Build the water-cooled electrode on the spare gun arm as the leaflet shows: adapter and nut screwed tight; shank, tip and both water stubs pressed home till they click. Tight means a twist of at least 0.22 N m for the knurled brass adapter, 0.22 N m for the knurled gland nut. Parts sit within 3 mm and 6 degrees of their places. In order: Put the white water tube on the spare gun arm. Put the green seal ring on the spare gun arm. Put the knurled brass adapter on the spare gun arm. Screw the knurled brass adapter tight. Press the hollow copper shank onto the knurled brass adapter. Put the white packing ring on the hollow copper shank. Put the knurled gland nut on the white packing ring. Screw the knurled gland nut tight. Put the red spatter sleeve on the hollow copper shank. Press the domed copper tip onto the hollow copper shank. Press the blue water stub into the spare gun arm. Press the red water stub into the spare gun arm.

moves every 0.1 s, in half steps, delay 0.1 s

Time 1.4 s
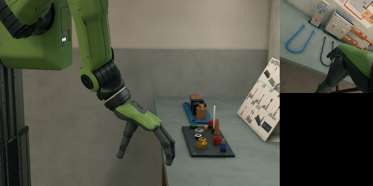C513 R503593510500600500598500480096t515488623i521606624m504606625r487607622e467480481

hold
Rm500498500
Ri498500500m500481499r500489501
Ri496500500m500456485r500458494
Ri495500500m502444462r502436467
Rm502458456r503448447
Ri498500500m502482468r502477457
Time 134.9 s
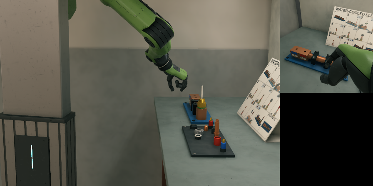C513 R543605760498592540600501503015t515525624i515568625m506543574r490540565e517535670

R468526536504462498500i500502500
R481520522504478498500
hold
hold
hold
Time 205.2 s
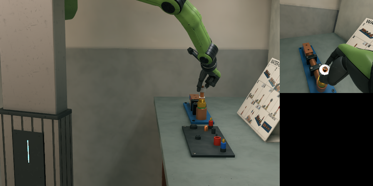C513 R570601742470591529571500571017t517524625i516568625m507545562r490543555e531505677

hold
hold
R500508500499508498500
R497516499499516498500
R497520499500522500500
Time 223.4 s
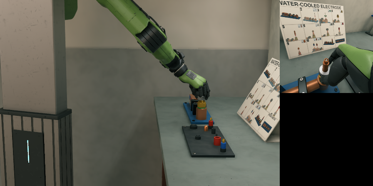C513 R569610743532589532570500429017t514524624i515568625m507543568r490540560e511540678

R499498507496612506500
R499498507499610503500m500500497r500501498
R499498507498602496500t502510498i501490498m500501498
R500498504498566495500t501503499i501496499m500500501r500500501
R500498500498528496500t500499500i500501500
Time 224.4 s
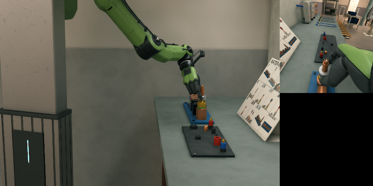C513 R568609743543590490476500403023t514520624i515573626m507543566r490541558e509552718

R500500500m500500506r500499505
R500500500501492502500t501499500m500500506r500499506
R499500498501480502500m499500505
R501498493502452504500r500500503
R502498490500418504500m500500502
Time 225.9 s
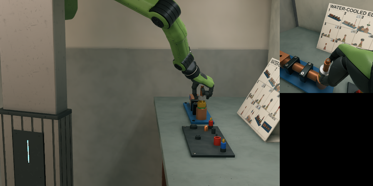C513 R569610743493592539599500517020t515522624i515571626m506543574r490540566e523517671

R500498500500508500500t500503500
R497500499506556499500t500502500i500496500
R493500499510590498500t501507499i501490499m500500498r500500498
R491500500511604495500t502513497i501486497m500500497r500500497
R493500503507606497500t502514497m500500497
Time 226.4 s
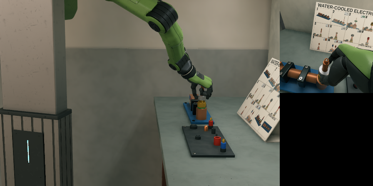C513 R569609742509590542598499480018t514523624i516570625m506543573r490540565e521521670

R494500507502608499500t502516497i501487497m500500497r500500497
R495498509495612504500m500500497r500500497
R497498508497614508500t503516496m500500497
R500500509498616505500t504515496m500500497r500500497
R499500507498612501500t504513497i501488497m500500497
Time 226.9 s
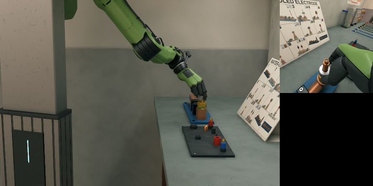C513 R569610743538590519544501410017t513524624i515569625m507543569r490540561e508550692

R499500507498604496500t504511498i501490498r500501498
R499500507498574495500t502505499i501495499m500500499r500501500
R499498503498536496500t499500500i501500500m500500502r500500502
R501498497500500500500t499498500i500501500r500499502
R500500496501478502500t500497500i500502500
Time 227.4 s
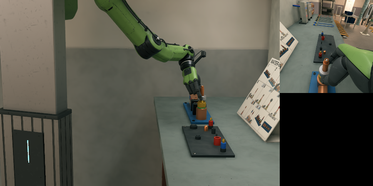C513 R568609743542590487472500404018t512523624i515570626m507543567r490541560e510552720

R501500493502446504500t500496500i500503500
R502500490501414506500t501495500i500504500m500500502r500500502
R502500490501394502500t502497500m500500504r500500504
R502498490502386495500m500500505r500500504
R501500493503388492500r500500503
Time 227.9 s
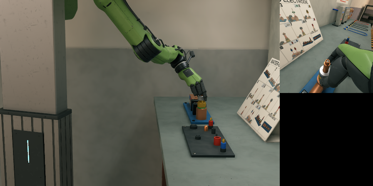C513 R569609742539591517540500408026t513518624i515575626m507543571r490540563e508552698

R503502497504396494500t501500500r500500502
R506502499502398499500t501502500i500498500m500500501
R507502501496396502500t501506500i500493499m499500500
R508500503492398506500t501505500i500494500m500500501
R510500502491408504500t500504500i500495500
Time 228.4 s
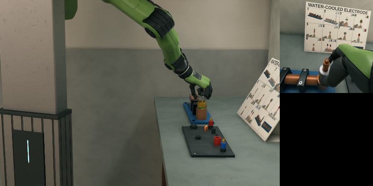C513 R569610742513590541596499473023t515520624i515573625m506543574r490540566e518527671

R507498501495424502500t500503500i500501500
R502498499498460501500i501497499
R500498500500504500500t500507499i501491498m500500498r500501498
R498500501504552500500t501512497i502485497m500500497r500500497
R493500499510588498500t501513497m500500497
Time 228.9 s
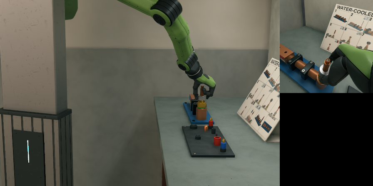C513 R569610743493592539598500517018t515524624i516569625m507543573r490541565e524515672

R491500500511602495500t502515497i501487497m500500497r500500497
R492498501507606497500m500500497r500500497
R493498503502608499500m500500497
R494498507495610504500m500500497r500501497
R496498506494612507500
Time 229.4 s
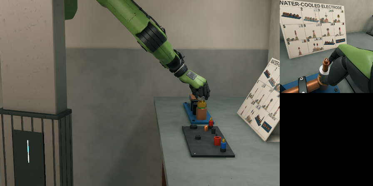C513 R569610743529589535578500437017t515524624i515569625m507543569r490540560e511540677

R498498505498614505500t503513497m500500497r500501497
R498498505498610501500t503512497i502488497m500500497
R499498507498604496500t502511497i501489497r500501498
R500498504498578495500t501505499i501494499m499500500r500501500
R498498501498538495500t499500500i499500500m500500502r500500501
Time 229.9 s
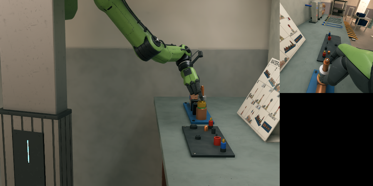C513 R568610743542591495488500401016t515525624i515570625m507543565r490542557e509553714

R499498498499512498500t499498500i500501500
Rt500497500i500502500
Rt499496500i500503500
R501500497t500495500i500504500m500500502r500499503
Ri500503500m500500505r500499505
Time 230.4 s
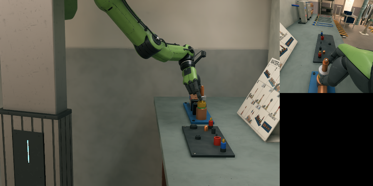C513 R568610744542590487470500404022t515521624i515573626m507543567r490542558e510552721

Rm500500506r500499506
Rr500499505
R501500497m500500503
Rr500500502
hold
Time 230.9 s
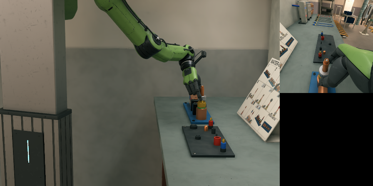C513 R568610743542590487471500404026t515518624i515575626m507543574r490540565e510552721

hold
R499498498501486502500
R500498496502466504500
R503498492502436504500
R502500490502408504500
R500500491500390500500
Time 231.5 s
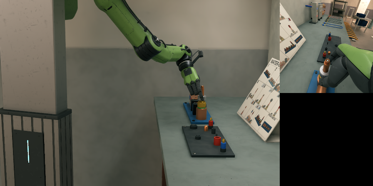C513 R569610743542591498496500400026t515518624i515576626m507543574r490540566e509553711

R501500493502386495500
R502502495503390492500
R505502496505396496500t500501500i500499500
R506502499500398500500t500502500i500497500
R507500501495398504500t501507499i501492499m500500499r500500499
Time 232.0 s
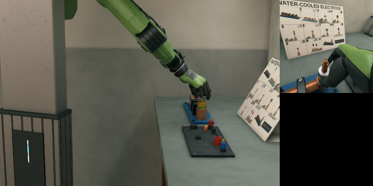C513 R569610742529590534577499436026t515518624i515576626m507543574r490540566e513537675

R510500502492400506500t500505500i500494500m499500500r500500501
R510500502493408503500t500504500i500495500r500500501
R507498501496434500500t500499500i499500500r500500501
R502496499497474499500t500504499i500494498r500500499
R498498501500518500500t500510498i501490497m500500497r500500497
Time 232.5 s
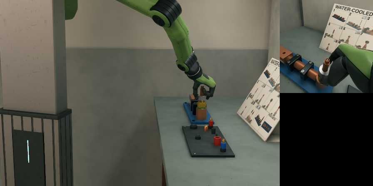C513 R569610742490592538597500523019t515522624i515570626m506543573r490540567e524516671

R496500500506562499500t500506499i501493499
R493500499510590498500t501504500i501496500m501500497r500500497
R491498500511602495500t502505499i501495499m501500497r500500497
R492500501507604497500t502508499i500493498m500500497r500500497
R494500507500606500500t502509498i500491498m500500497r500500497
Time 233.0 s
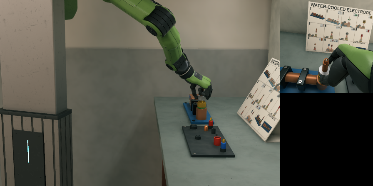C513 R569610742515590542595499468018t514523624i516569625m507543570r490540562e517528671

R497498508495608504500t503512498i501490498m500500497r500500497
R497498508497610508500t503513497i502490497m500500497
R499498507498612505500m500500497r500501497
R501498508500610500500t503515497i501487497m500501498
R501498508498598496500t502510498i500491498
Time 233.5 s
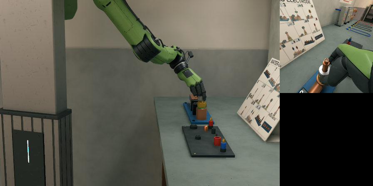C513 R568610743540591511524501403017t514523624i516568625m507543565r490541558e508552700

R500498504498562496500t501503500i500497500m500500501r500499501
R500500500499522498500t500498500i501500500r500499502
R501498497500490500500t500497500i501501500
R501498493501466502500t501496500i501502500
R505500491502432504500i500502500
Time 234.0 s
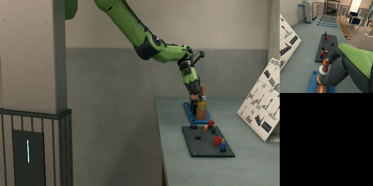C513 R568610743542590492481500402020t514522624i515570625m507543565r490540558e509553717

R505502491499404503500t500498500i500502500
R504500489501390497500t500499500i500502500m500500503r500500502
R503500492503388492500i500502500m500500504r500500503
R502500495504392494500m500500504r500500503
R505502496503396497500i499499500m500500507r500500506
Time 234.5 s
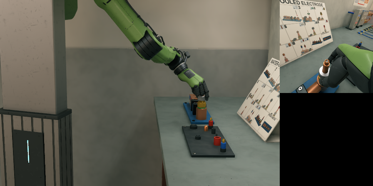C513 R569610742537590522552500415024t514519624i516573625m507543567r490540560e509546685

R506502499498396501500t501505500i500496500m500500505r500500504
R508500503494394505500t501509499i501491499m500501501r500500501
R508500503491402504500t501513498i501488498m500500497r500500497
R507498501493416503500t501513497i501488497
R504498500496450502500i501488497m500500497r500500497
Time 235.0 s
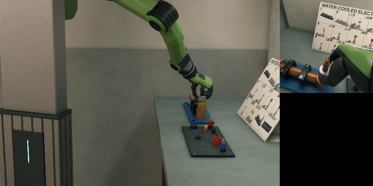C513 R569610742498591540600500504018t516524624i516570625m507544572r490540564e522519671

R502498499500490500500t500512498i502487497m500500497r500500497
R500500500502538499500m500500497
R495500498508576499500m500500497r500501497
R492500497510596498500
R493500499509602496500t501513497m500500497r500501497
